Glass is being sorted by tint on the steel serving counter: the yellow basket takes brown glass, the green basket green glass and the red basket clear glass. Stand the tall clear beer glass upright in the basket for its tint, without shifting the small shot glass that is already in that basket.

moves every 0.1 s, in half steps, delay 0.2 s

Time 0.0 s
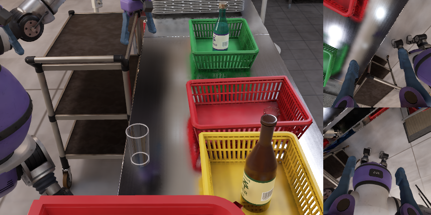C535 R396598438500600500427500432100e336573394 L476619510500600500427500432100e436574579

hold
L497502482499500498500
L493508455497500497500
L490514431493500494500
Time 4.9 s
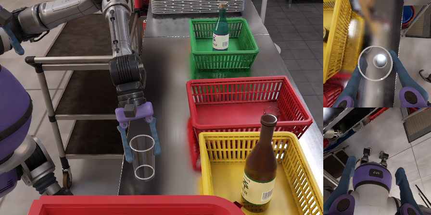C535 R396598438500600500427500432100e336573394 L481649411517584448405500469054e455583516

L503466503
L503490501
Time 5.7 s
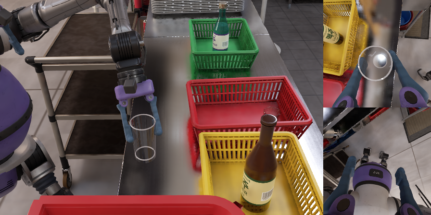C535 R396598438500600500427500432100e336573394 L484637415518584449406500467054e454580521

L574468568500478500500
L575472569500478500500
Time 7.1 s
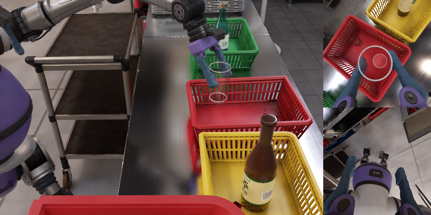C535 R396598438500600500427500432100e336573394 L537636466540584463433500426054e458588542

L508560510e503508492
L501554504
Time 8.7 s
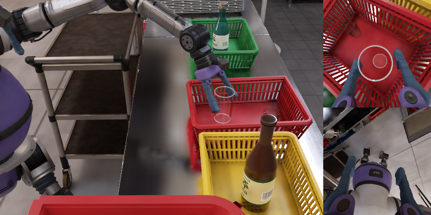C535 R396598438500600500427500432100e336573394 L541658471541584464433500426082e459591541

L478446520
L471430520
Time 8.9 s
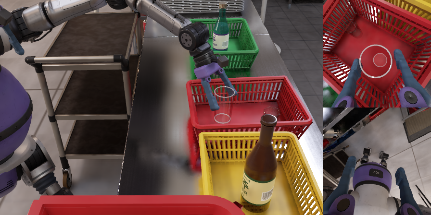C535 R396598438500600500427500432100e336573394 L540654472541584463433500426082e458589543

L467422520
L462422519
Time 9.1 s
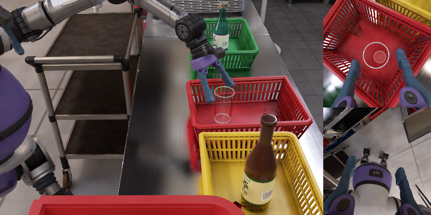C535 R396598438500600500427500432100e336573394 L536646475541583463433500426100e456585548

L456430519
L450440520
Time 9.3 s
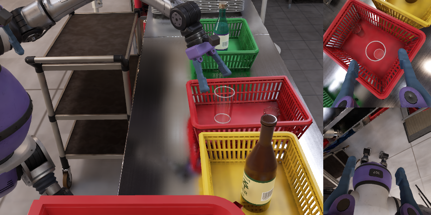C535 R396598438500600500427500432100e336573394 L532638477541583463433500426100e453581553

L452456519
L457474517
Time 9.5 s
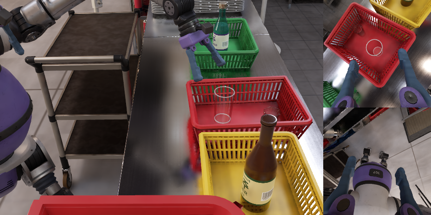C535 R396598438500600500427500432100e336573394 L527631479541583463433500426100e450579558

L476490510
L493498503
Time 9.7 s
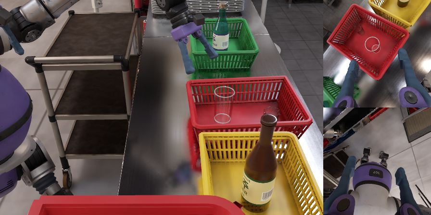C535 R396598438500600500427500432100e336573394 L522628481541583463433500426100e448578563

hold
hold
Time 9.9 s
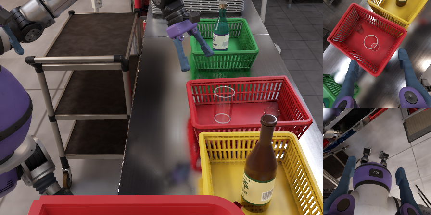C535 R396598438500600500427500432100e336573394 L521628481541584463433500426100e448578564

hold
hold
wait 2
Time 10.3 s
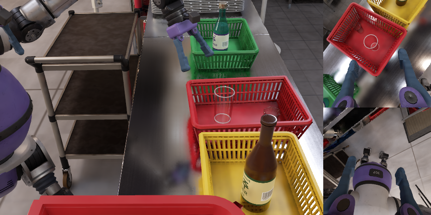C535 R396598438500600500427500432100e336573394 L521628481541584464433500426100e448578564

hold
hold
hold
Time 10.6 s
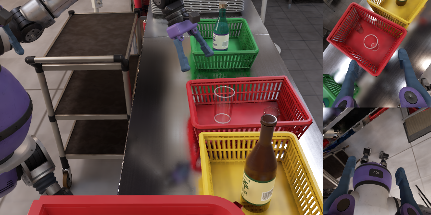C535 R396598438500600500427500432100e336573394 L521628481541584464433500426100e448578564

hold
hold
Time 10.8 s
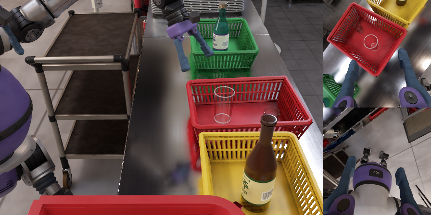C535 R396598438500600500427500432100e336573394 L521628481541584464433500426100e448578563

hold
hold
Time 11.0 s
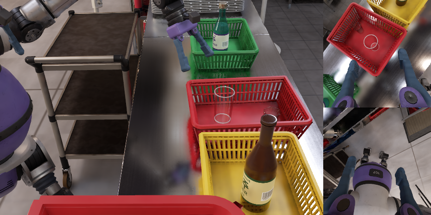C535 R396598438500600500427500432100e336573394 L521628481541584464433500426100e448578563

hold
hold
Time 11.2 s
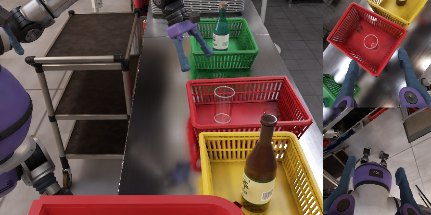C535 R396598438500600500427500432100e336573394 L521628481541584464433500426100e448578563

hold
hold
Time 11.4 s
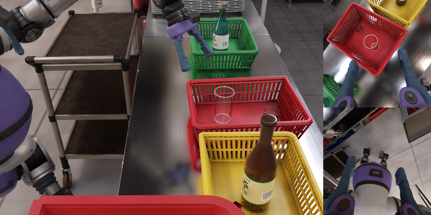C535 R396598438500600500427500432100e336573394 L521628481541584464433500426100e448578563

done
